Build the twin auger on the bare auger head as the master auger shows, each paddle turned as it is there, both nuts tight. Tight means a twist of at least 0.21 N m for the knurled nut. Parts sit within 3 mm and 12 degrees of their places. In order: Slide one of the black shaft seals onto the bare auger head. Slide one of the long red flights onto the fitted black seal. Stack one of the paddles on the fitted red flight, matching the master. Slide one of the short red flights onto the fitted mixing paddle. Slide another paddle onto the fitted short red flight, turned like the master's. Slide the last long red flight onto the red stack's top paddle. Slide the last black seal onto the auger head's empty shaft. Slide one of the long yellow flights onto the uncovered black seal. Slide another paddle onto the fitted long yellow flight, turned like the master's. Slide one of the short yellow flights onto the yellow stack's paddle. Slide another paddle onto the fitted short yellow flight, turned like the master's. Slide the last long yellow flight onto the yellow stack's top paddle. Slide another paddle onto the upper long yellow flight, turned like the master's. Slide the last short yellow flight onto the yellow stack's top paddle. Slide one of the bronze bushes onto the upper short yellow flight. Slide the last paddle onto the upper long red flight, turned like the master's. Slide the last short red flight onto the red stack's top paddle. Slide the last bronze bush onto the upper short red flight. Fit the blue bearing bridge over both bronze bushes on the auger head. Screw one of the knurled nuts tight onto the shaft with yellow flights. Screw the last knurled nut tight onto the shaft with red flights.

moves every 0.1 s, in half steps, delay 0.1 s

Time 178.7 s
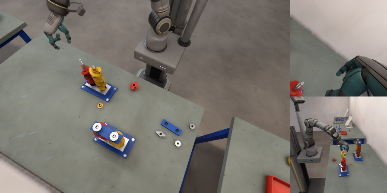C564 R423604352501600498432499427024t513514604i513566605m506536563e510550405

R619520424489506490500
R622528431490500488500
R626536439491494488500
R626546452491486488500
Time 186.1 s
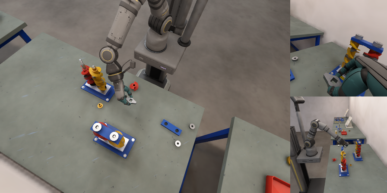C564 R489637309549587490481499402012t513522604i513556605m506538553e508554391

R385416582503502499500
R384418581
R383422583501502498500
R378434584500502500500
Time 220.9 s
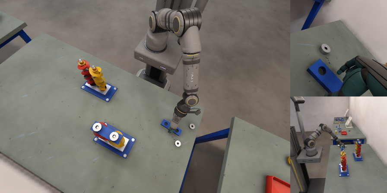C564 R550680285500600500446500416033t512508605i513571606m505536562e543577360

hold
hold
Rt500503500i500498500
Rt500505500i500496500
hold
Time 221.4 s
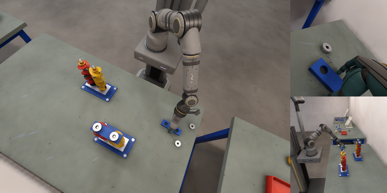C564 R550681285500600500446500416031t513509605i513570606m505536562e543577360

Rt500504500i500496500
Rt500504500i500495500
Rt500504500i500495500
Rt500504500i500494500
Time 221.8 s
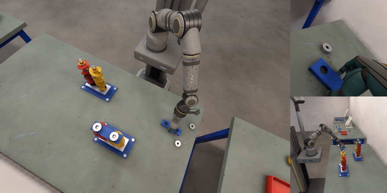C564 R550681285500600500446500416022t513515605i513564606m505536562e543577360

Rt500504500i500497500
Rt500502500i500500499
Rt500505499i500494499m500500499
Rt501509498i501489498m500500498
Rt501512497i502486497m500500497
R498496499m500500497
R496474501t500513497i501487497m500500497
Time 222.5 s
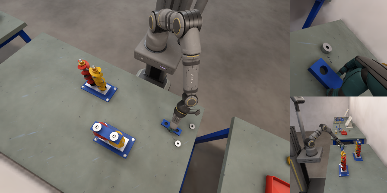C564 R550681285500600500446500416019t513517604i513561605m505536560e543577360

R489448502m500500497
R469416508
R445398516500498500500t501513498m500500497
R422386523
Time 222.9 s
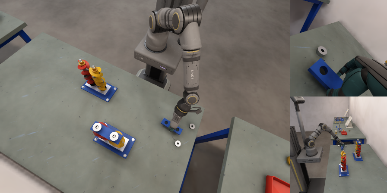C564 R548674285500600500446500416018t512517604i512560605m505536557e541572363

R407384528502496501500
R401384528502496501500m500501498
R396384530502496501500
R393388532500496500500
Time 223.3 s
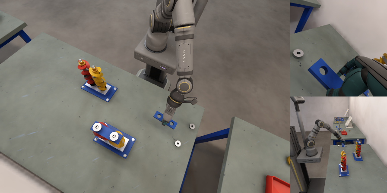C564 R534654289500600500448500415019t512517605i512560605m505537554e531559375

R390390535
R388398538
R384404543502498501500
R378416550
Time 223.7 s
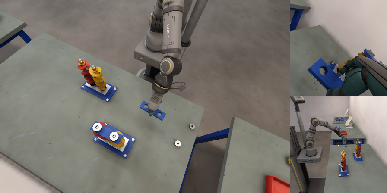C564 R515634295500600499450499414019t512517605i512560605m505537553e525551389

R375424553
R371436558500502500500
R369446563
R366458566500504500500
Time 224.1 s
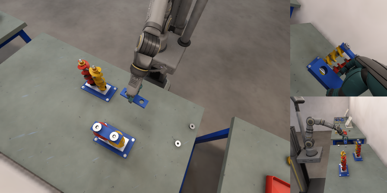C564 R491620306500600500450500414019t512517605i512560605m505537553e523548402

R364466570502504501500
R365472575502504501500
R369478580
R373484588
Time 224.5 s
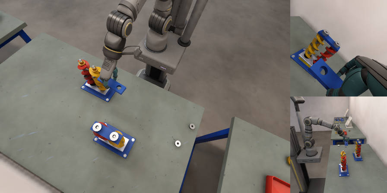C564 R470614317500600500448500415019t512517605i512560605m505537553e522548404

R379488593500496500500
R394494600500490500500
R413504600502486501500
R441520581501488503500
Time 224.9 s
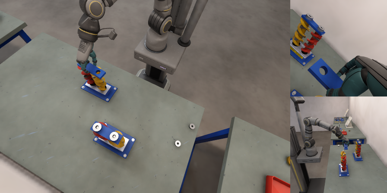C564 R447612335501600500450500413019t512517605i512560605m505537553e518548405

R466530554501490503500
R485526524
hold
R497504501
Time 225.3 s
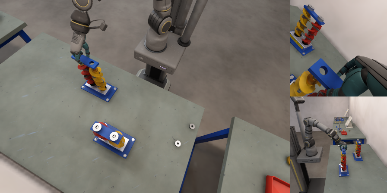C564 R440616344500600500455500411019t512517605i512560605m505537553e516549405

R500500500
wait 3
R501500498
hold
hold
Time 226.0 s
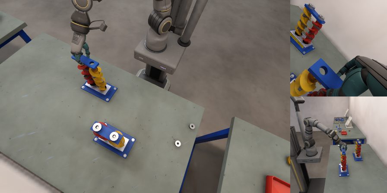C564 R440616344499600500455500411019t512517605i512560605m505537553e516549405

R501502498
R503506499499498497500
R503512499
R500518500
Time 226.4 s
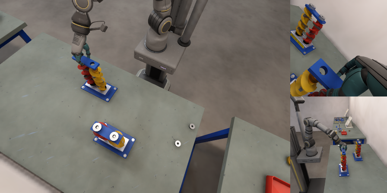C564 R441617344500600500456500410019t512517605i512560605m505537553e516549405

R500522500
R500524500
R500526500
R498526499
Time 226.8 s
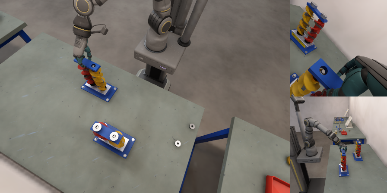C564 R441621344501600500456500410019t512517605i512560605m505537553e515549405

R498520499
hold
hold
hold
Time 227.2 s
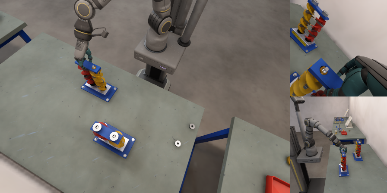C564 R441624344501600500456500410020t512517605i512561605m505537553e513549404

R500500500t500507499i501494499
Rt500501500i500499500
Rt500499500i500501500
R500496500t500498500i500501500
R500476500t500498500i500502500
R504454495t500497500i500502500
R531444473t500493500i500507500m500499503
R563450448502498501500t500494500i500506500m500499506
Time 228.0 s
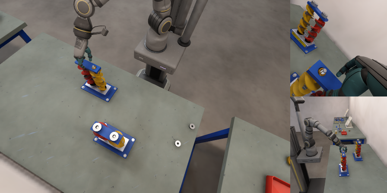C564 R441621344501600500456500410023t512514605i512564605m505537553e515549405

R595470424502496501500t501496500i501504500m500499506
R611488410500494500500t501499500m500500505
R619502405500494500500m500500503
R624506404500494500500m500501502
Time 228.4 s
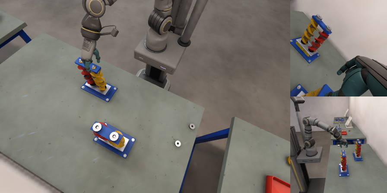C564 R458615331500600500458500409031t513509605i513569605m505536560e522548407

R625510407500492500500
R626516409498492499500m500500501
R626526416498490499500
R630534421498490499500
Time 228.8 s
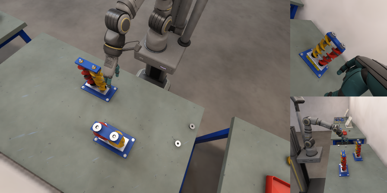C564 R480617315500600500462500408031t513509605i513569605m505537562e524548405

R629542430499488497500
R631552437499486497500
R628562446500484500500
R627570454500484500500
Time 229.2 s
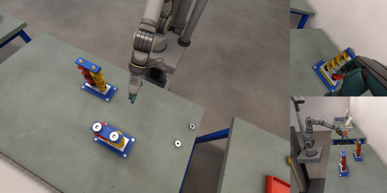C564 R500623304500600500468500405031t513509605i513569605m505536562e523548400

R627574461500486500500
R629576468499488497500
R630578470499490497500
R630578475498492499500
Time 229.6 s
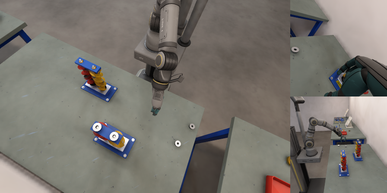C564 R523636296500600501477500403031t513509605i513569605m505536562e524551391

R632576475e549534435
R633576478e559540436
R633574478e565546438
R631574479e575554444
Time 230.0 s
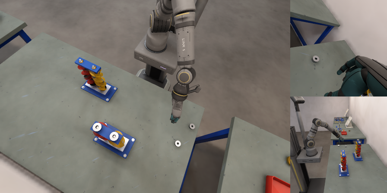C564 R550652291500600500480500402031t513509605i513569605m505536562e536559376

R626574481
R612574483
R583568487
R550556492
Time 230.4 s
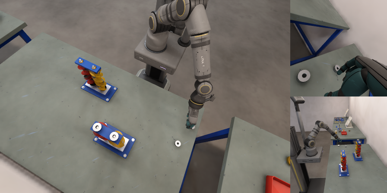C564 R572665288499600500480500402031t513509605i513569605m505536562e548570368

R520534497
hold
R498502499
hold
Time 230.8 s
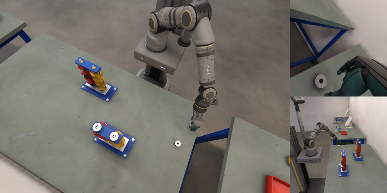C564 R577671287500600500480500402031t513509605i513569605m505536562e551573366

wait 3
R497498501
hold
hold
R497498501
hold
hold
R510510497t500501500i500499500
R521524495t500504500i500496500
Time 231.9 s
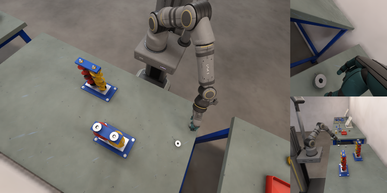C564 R576671287500600500480500402031t513509605i513569605m505536562e551573366

R527536495t500501500i500499500
R523540495
R511536498
R504532499
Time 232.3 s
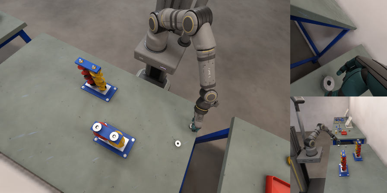C564 R581677286500600500480500402029t513510605i513568605m505536562e555579364

R500518500
hold
hold
hold
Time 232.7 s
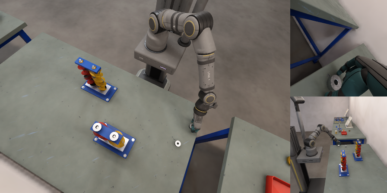C564 R581681286500600500480500402029t513510605i513568605m505536562e556580363

Rt500504500i500495500
hold
Rt500504500i500495500
Rt500504500i500495500
Rt500505500i500495500
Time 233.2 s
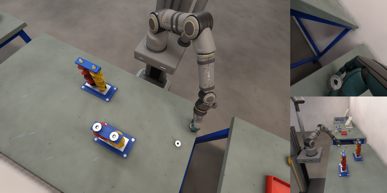C564 R581681286500600500480500402023t513514605i513563605m505536562e556580363

Ri500495500
Rt500505500i500495500
Rt500505500i500495500
Rt500501500i500499500
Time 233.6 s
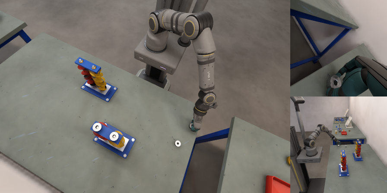C564 R581681286500600500480500402016t513519605i513558606m505536562e556580363

Rt500505499i501495499
Rt500510497i501490497m500500498
Rt501513496i502487496m500500497
R497486501t501512497
R493462502t501513497i501487497m500500497
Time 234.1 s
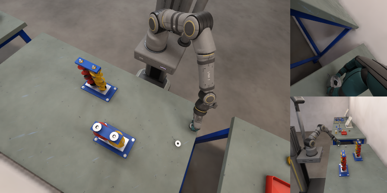C564 R581681286500600500480500402014t513520604i513556605m505536560e556580363

R479432505i501488497
R453406513501498498500m500500497
R427394520
R405390527501496498500
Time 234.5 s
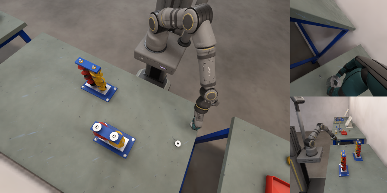C564 R578671287500600500480500402014t513520604i513556605m506536557e552573366

R396390530502494501500m500500498
R390390533502494501500
R390390533502494501500
R388392534500494500500m500501498
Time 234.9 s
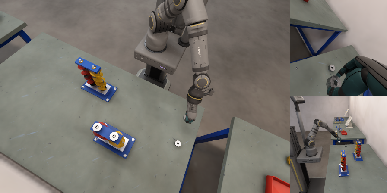C564 R561652292501600500483500401014t513520604i513556605m506537555e538559377

R386396533500494500500
R383400536
R379406540502496501500
R375412546
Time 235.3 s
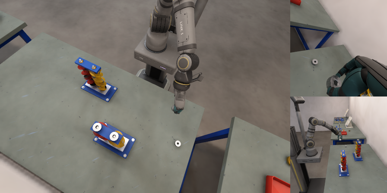C564 R539632299501600499487499401014t513520604i513556605m506537553e527549397

R371424551502500501500
R367438556502504501500
R363454561
R361470567500504500500
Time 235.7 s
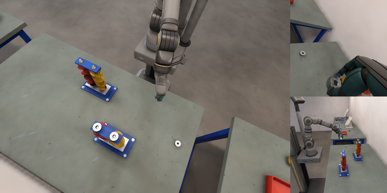C564 R519620307500600500487500401014t513520604i513556605m506537553e528547407

R359480568500500500500
R360488569500496500500
R359488566502488501500
R360488564502482501500
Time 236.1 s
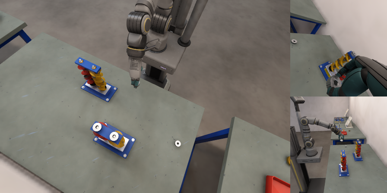C564 R495616319501600500486500401014t513520604i513556605m506537553e528547413

R361488562502476501500
R362488563499474502500
R365490562499474502500
R370492560499474502500
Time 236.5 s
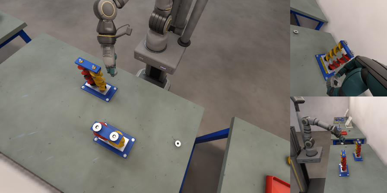C564 R468613332501600500501500400014t513520604i513556605m506537553e520548406

R391504548502478501500
R424520534502484501500
R457526519500490500500
R482518508
